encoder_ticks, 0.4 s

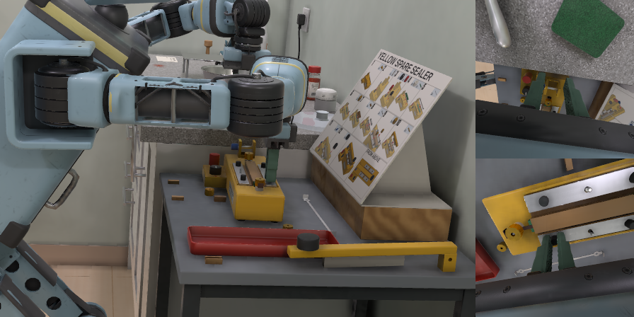R joints 125 18 -90 97 -87 91 -100, 490 -31 80, 0 0 -100, 1 100 0, 10. L joints 144 55 -94 114 -73 97 -30, 452 259 187, 0 0 -100, 100 -1 0, 30. Torso joints 335. Base. Camera 217 -1636 536, 12 96 -25, 99 -10 9
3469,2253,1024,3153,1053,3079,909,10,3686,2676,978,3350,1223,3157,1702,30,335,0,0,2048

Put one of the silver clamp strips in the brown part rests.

3481,2253,1034,3152,1066,3091,908,0,3687,2676,978,3350,1223,3157,1702,30,335,0,0,2048
